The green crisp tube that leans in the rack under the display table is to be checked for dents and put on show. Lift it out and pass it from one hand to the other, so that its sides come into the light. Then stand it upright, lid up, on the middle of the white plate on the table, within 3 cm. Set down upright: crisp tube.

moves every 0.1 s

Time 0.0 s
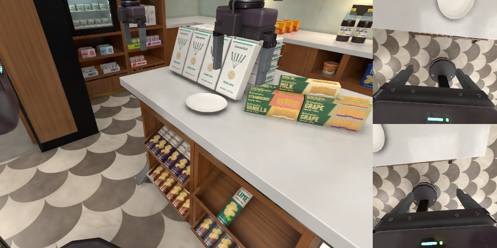C533 R531539363500600501561500421110e493466298 L457544451500600500561500421110e383469449

R499499499 L499499499
R499505494502500499500e500501493
R498513486505500499500e499502475
R497522476509501498500e499507457 L498499499
R497529468512501497500e500520442
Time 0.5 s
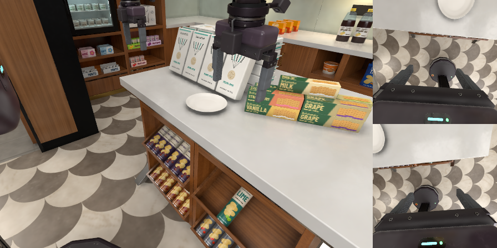C533 R531546356503599510561506421110e493467286 L457544452500600500561500421110e383469449

R496533465514501497500
R496534465514501498500
R497533466514500497500e490555440
R497532467513500497500e484564445
R496532468513501497500
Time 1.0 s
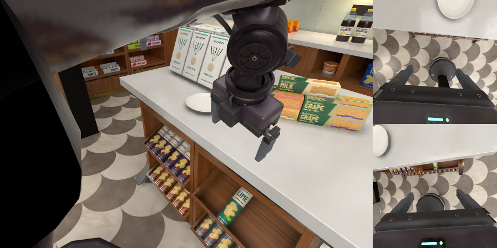C533 R529565337508593536561524424110e487494251 L458544451500600500561500421110e383469449

R495531469513501497500 L498500500
R494531470513501498500e460571470
R494536472513502497500e453560478
R494541476513503495500e447553484
R492543494513504493500e452543492
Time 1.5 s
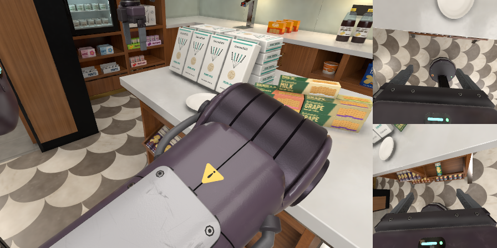C533 R527585323516580558561538430110e463533235 L457544451500600500561500421110e383469449

R490545511512505492500e461532498
R490540527509505492500e476526504
R491534538505505492500e490523508
R494529544502505491500e503521513
R496525547500505492500e510524519
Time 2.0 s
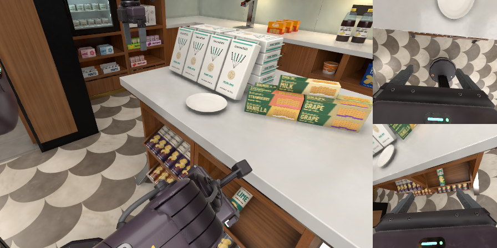C533 R523606340533570564560536429110e451547238 L458544451500600500561500421110e383469449

R499521548497504492500e516529527
R502517550493503492500e519533535
R506512550490502492500
R508509551488501493500
R509507550487501493500
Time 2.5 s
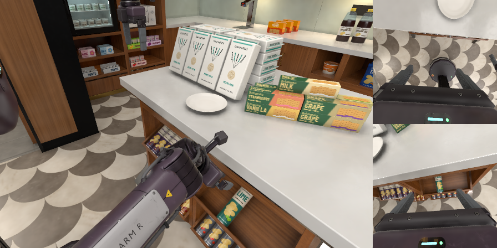C533 R527615368545574550561516422110e461564258 L457544451500600500561500421110e383469449

R510504547487501493500
R507502536490501495500
R505501524493500496500
R502500511
R501499503499500499500
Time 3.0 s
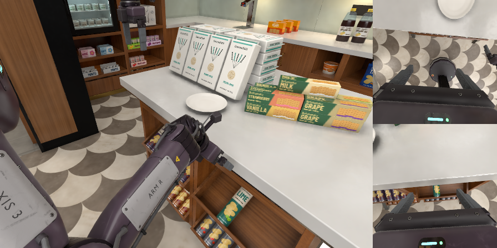C533 R530617382551577539561500420110e469570277 L457544452500600500561500421110e383469449

hold
hold
R499499499
hold
R499500499 L499500500
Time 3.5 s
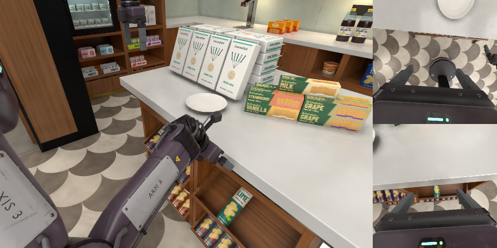C533 R530616382551577539561500420110e469570277 L457544451500600500561500421110e383469449

R499503500e501504502 L499503499e503504499
R499507500e501508502 L499507499e503509499
R499510499e501512502 L499510499e503512499
R500513499e501515502 L499514500e503515499
R499517500e501519503 L499517500e502519499
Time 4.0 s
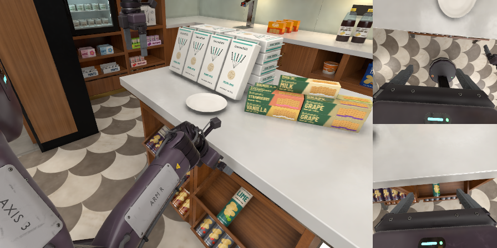C533 R530622382551577539561500420110e470575277 L457550451500600500561500421110e383474449

R499520500e500521503 L498520499e502522500
R499523499e500521502 L498524499e503523501
R499524499e501520502 L499524499e503523501
R499522499e501520502 L499522499e503522500
R500519500e501521502 L499520499e503521500
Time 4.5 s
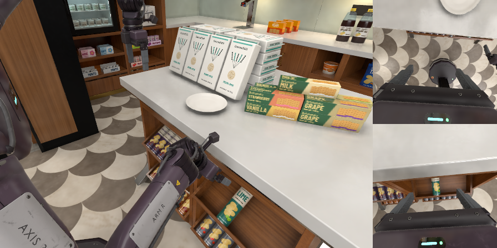C533 R530635382551577539561500420110e470586277 L457563451500600500561500421110e383486449

R500519500e500521503 L499519500e503521499
R499519499e500521502 L499519500e503521499
R499520499e500521502 L499520499e503521499
R499520499e501521502 L499520499e502521500
R499519500e501521502 L499519499e502521500
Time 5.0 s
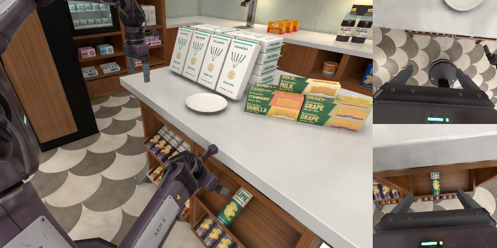C533 R530647382551577539561500420110e470598277 L457574451500600500561500421110e383497449

R500519500e501521502 L499520499e502521500
R499519500e500521502 L498520500e502521499
R499519499e500521502 L498519500e502521499
R499520499e500521502 L499520499e503521500
R499520499e500520502 L499520499e503521500
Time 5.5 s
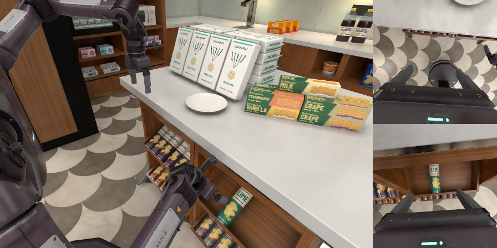C533 R530658382551577539561500420110e470609277 L457586451500600500561500421110e383509449

R499519500e501520502 L499519499e503520499
R500518500e501521502 L499518500e503520499
R500519500e500521502 L499519500e503521499
R499519500e500521502 L499519499e503521500
R499520499e500520502 L499520499e503521500
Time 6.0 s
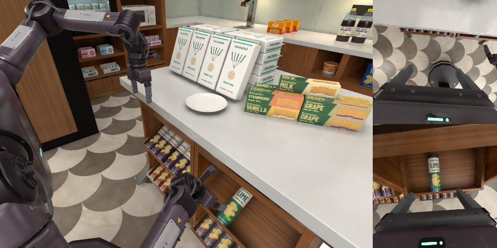C533 R530669382551577539561500420110e470620277 L457597451500600500561500421110e383520449

R499519499e500520502 L499519499e502520500
R499518500e501520502 L499518500e502520499
R499518500e501521502 L499519500e502520499
R500520499e500521502 L499521499e503521500
R500519499e500520502 L499519499e503520500
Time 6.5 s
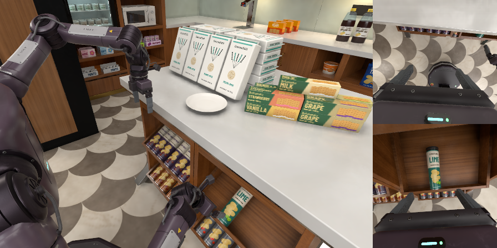C533 R530680382551577539561500420110e470631277 L457608451500600500561500421110e383531449

R499519500e501520502 L499519500e502520500
R499519500e501520502 L499519500e502521500
R500519499e500521502 L499519499e502521500
R500518499e500521502 L499519499e502520499
R499519500e501521502 L499519499e502520499
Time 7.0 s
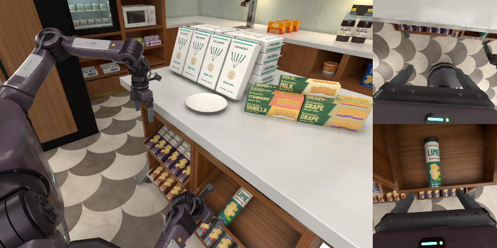C533 R530691382551577539561500420110e470642277 L457619451500600500561500421110e383542449

R499519500e501521502 L499519499e503521499
R499517500e500521502 L499517500e502520499
R499513500e500521502 L499513500e502518498
R499510500e500515502 L499509499e502513498
R500506499e500508502 L499506499e503508499
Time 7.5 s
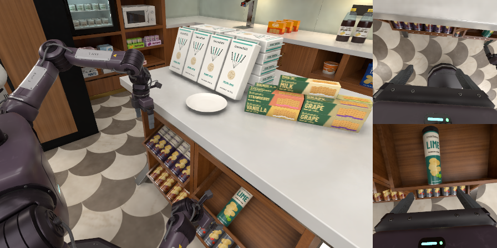C533 R530699382551577539561500420110e470653277 L457626451500600500561500421110e383551449

hold
hold
R499500500
hold
hold
R507503506
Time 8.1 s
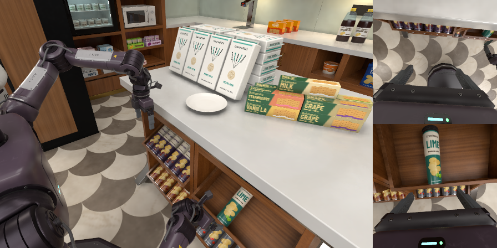C533 R530699382551577539561500420110e470653277 L457627451500600500561500421110e383552449

R516507513
R525510520
R531513523
R533515525
R532517525
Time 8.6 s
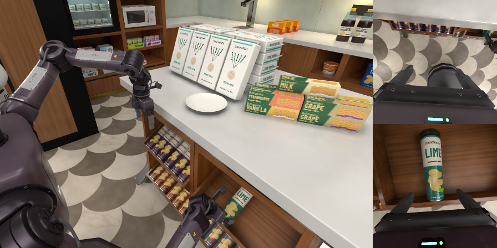C533 R544706393551577539561500420110e475653292 L457627451500600500561500421110e383552449

R527519522
R522520517
R518520513
R515520511501500500482
R512518509
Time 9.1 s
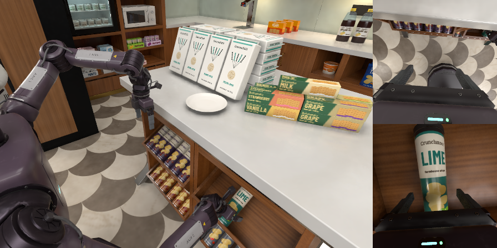C533 R557719403551577539561500420110e479650310 L457627451500600500561500421110e383552449

R509514507
R505507503
hold
R499499499
R499499499500500500463
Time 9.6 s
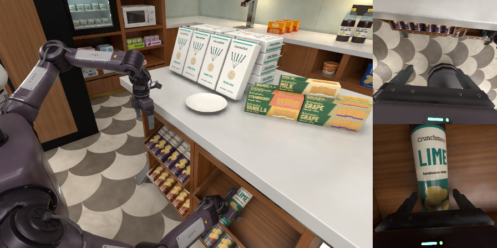C533 R559722405551576539561500420085e480648316 L457627451500600500561500421110e383552449

hold
hold
hold
R499499500
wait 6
R495487497 L502497499500501497500
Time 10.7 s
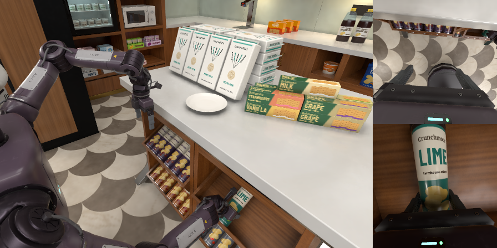C533 R559722405551577539561500420065e480648316 L457627451500600500561500421110e383552449

R491475494 L505495498501502493500e490498501
R489464490e502504474 L506491496501503489500e483495501
R485457489 L507489495501504487500
R480456487500498500500 L509488496501504486500
R473461486500495499500 L510488496501504485500
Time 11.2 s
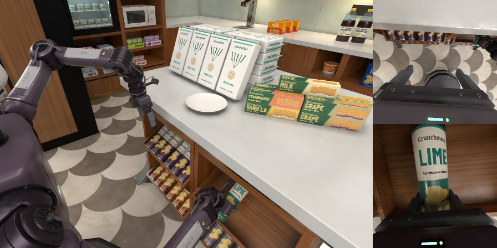C533 R551703400550577540562500421065e479651301 L461623450520598501555490417110e373552451

R463471485501491499500 L511488496502504485500
R453482485502487499500 L510487495502505484500
R449488485502485498500e488502462 L510487495501505484500
R448490485503484498500 L510486495501504485500
R447490486503484499500 L510486495501504485500
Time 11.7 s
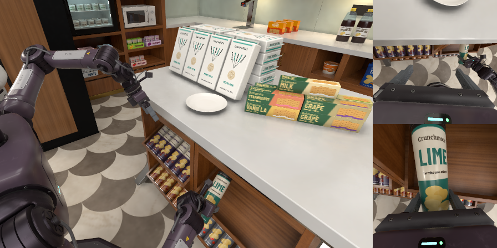C533 R527693392542574553578500438065e472653280 L468616448547588500543477413110e360558455

R447488486503484499500 L510486494501505484500
R449481488503484498500 L509486494501504484500
R452474491504484498500 L509485492501504485500
R459464495506486498500 L508484490500504485500
R467456499508488497500e505486483 L508484489500504484500
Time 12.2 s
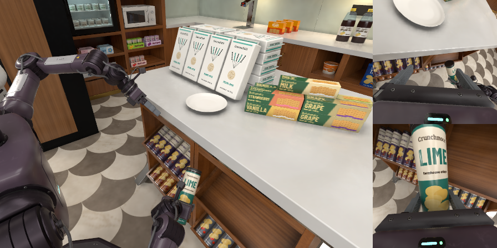C533 R500681387527568568593501463065e468648264 L473608444570571497528468409110e350566457

R479450504509490497500 L507483487500504484500
R489446508509492498500 L506482485499504484500
R497444511508494498500 L506482484498504484500
R503444513508496498500 L505482483498504485500
R505445514509497498500 L504481481498503485500
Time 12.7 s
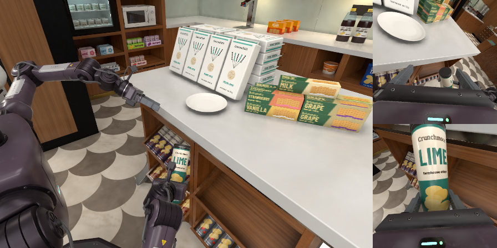C533 R495652392520555581597501476065e475643266 L477598436588547490510461409110e342574458

R505445514509497498500 L504480479498503484500
R506444513508497498500 L503480477498504484500
R506444513508497498500 L502480477497504484500
R506445513509497498500 L502479477497504484500
R506445513509498498500 L502479477497503485500
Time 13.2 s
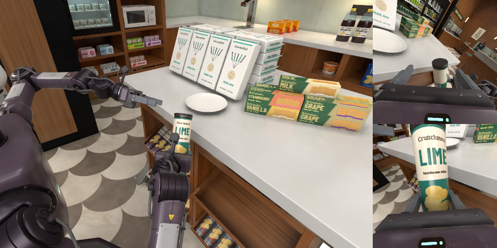C533 R498622399517541590598501481065e487639278 L479588424597518482492456411110e339579458

R505447512508498498500 L501480478497503486500e505501501
R504451511508498498500 L501483480498503487500
R503460508507498499500 L500486484498502489500
R503472505505498499500 L500490489499502492500
R501484503 L500494494
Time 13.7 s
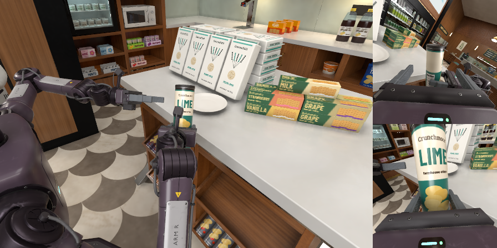C533 R501599405514529595599500485065e495632289 L480579415597497477478455413110e341580459

hold
hold
hold
hold
hold
R500499498 L498499499
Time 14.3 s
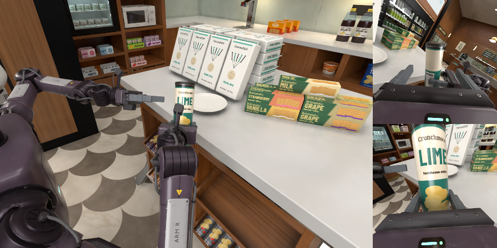C533 R501598405514529595599500486065e495632289 L480579414597496477478455413110e342580459

hold
hold
hold
L511499497500500500490
L523498495
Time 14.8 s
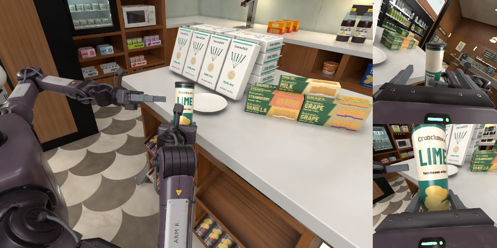C533 R501598405514529595599500486065e495632289 L483579414597496477478455413110e344580460

L532498493
L537497492e544485503
L539498491e545486501
L537497491500500499490e544490498
L530497493
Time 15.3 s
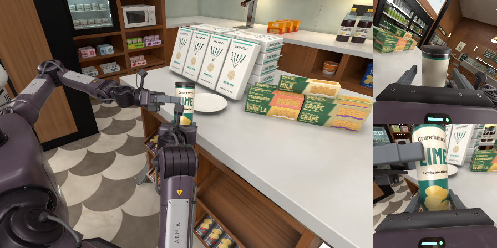C533 R501598405514529595599500486065e495632289 L503578410597496477477455413090e366573461

L521498495
L510499498
L502498499
hold
L499499500501500500465
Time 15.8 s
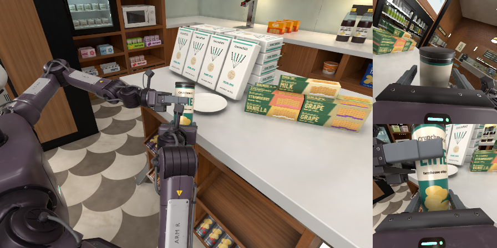C533 R501598405514529595599500486065e495632289 L508577409597495477477455413090e373572460

L499500500
hold
hold
hold
hold
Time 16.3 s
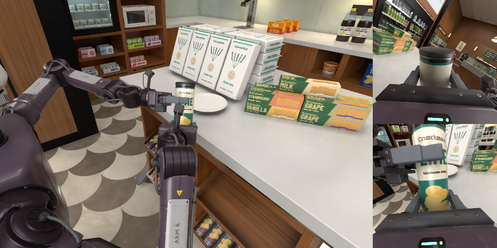C533 R501598405514529595599500486064e495632289 L508578409597496477477456413067e373572460

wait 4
R499499499500500500540
R499499499500500500540
R499499499500500500540
R499499500500500500540
R499499500500500500540
R499500499500500500533
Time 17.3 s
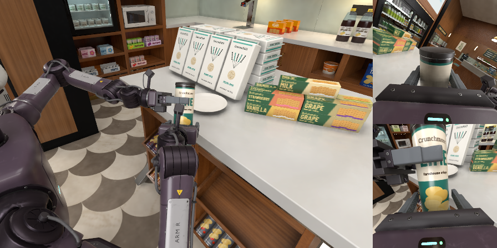C533 R501598405514529595599500486091e495632289 L508578409597496477477456413066e373572460

hold
hold
R498502494 L500495505
R497507484 L501491515
R500513472499501500500 L502486527
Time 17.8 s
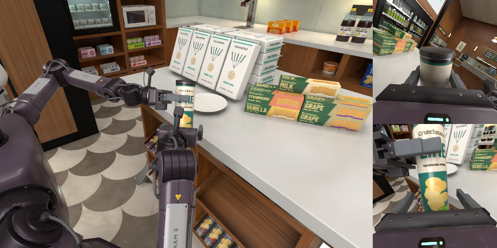C533 R501600402514529595599500486110e493633285 L508576412597496477477456413066e372572460

R506519462496503501500 L503481538501499500500e491496500
R515521458493505501500 L501481545504497500500e490494499
R525521459491507502500 L497484549507495500500e488495499
R527518466491507502500 L493488551511493500500
R521512475493506501500e497484476 L490491550514491500500
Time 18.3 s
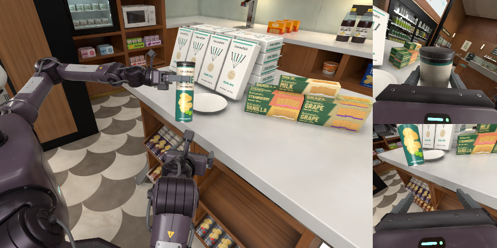C533 R511610381522541589597501476110e487631266 L508568437599498483483466407066e364570460

R512507484495504501500e499483481 L488493550515490500500
R504502493e501491493 L488492549515490500500
R501500498e501498499 L496494549515491500500
L508498549514492500500
L522501542511493500500
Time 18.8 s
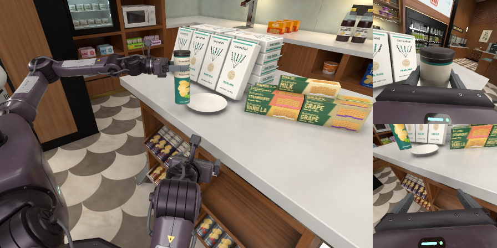C533 R514612377524545586596500472110e486627261 L506565464600500500500494400066e361569460

L535504531506495500500e540497498
L543506521503498499500e549498495
L545507515e552504493
L539507511e547506491
L529505507
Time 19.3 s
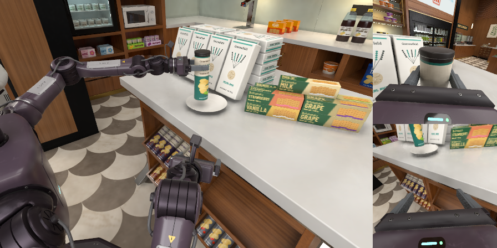C533 R514612377524545586596500472110e486627260 L528569477600500504504501400066e384569457

L517502503
hold
R498499500
hold
hold
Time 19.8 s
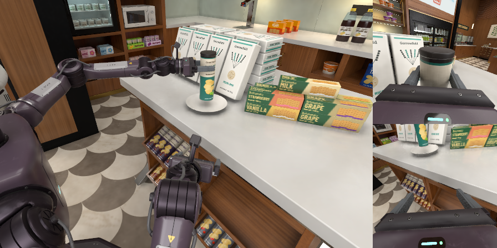C533 R514612377524545586596500472110e486627261 L533570478600500504504500400066e389570455

hold
L500507500
L500514500
L500515500
L499511500
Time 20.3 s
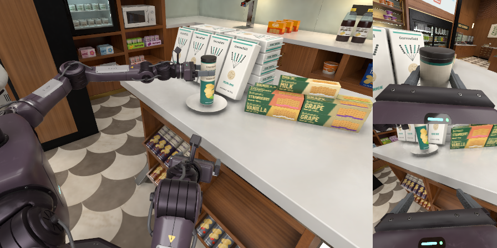C533 R514612377524545586596500472110e486627261 L534576478600500504504500400066e390572456

L498507500
L498505499
L499503499
hold
hold
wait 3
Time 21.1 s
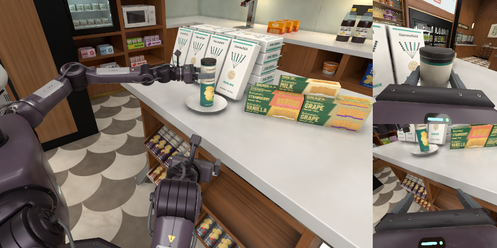C533 R514612377524545586596500473110e486627261 L534578478600500504504500400066e390574456

L497498500
hold
hold
hold
L499499499500500500534
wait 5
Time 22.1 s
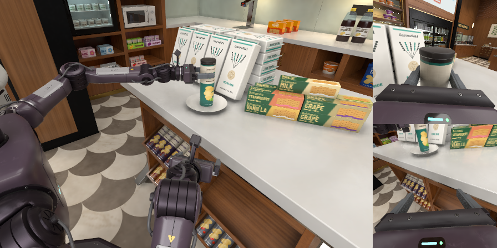C533 R514612377524545586596500472110e486627261 L533578478600500504504500400066e389574456

hold
hold
hold
hold
L497500500500500500510
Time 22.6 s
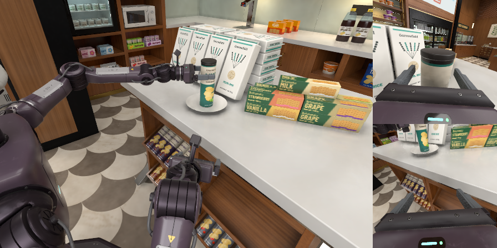C533 R514612377524545586596500473110e486627261 L533577478600500504504500400100e389574456

L488499499
L477498499
L465497499e468493507
L457496499e460494507
L453495500
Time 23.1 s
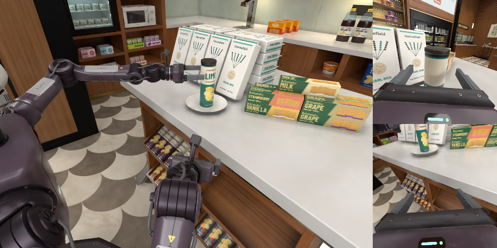C533 R514612377524545586596500473110e486627261 L519577478600499505505500400110e375572460

L452495503
L455493507
L459491509
L468492509
L478494506e483500498
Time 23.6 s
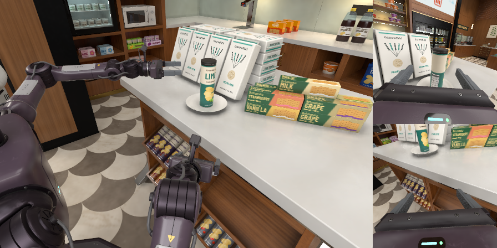C533 R514612377524545586596500473110e487627261 L498573481600499505505500400110e353575461

L489496503
hold
hold
hold
hold
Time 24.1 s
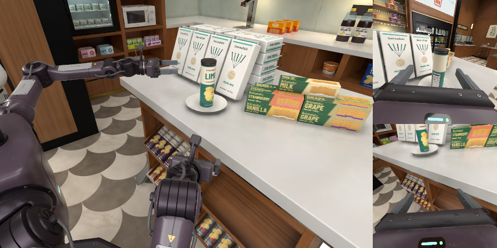C533 R514612377524545586596500473110e486626261 L494572483600500504504500400110e350574460

hold
hold
hold
hold
hold
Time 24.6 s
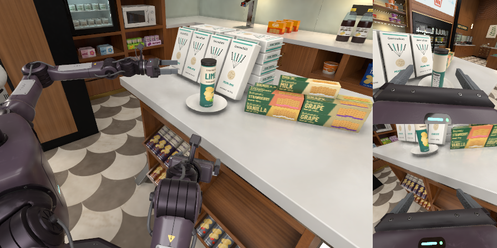C533 R514612377524545586596500473110e486626261 L494572483600500504504500400110e350574460

done
